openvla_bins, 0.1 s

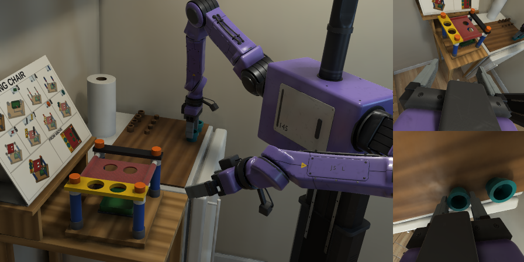R -18 4 1901, -7 89 44, 29 -41 87, 52. L 23 123 1108, -65 23 72, 66 -28 69, 94. Base. Camera 1735, 7 -90 -44

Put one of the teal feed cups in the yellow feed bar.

129 121 124 128 128 128 113 128 128 128 128 128 128 255 128 128 128
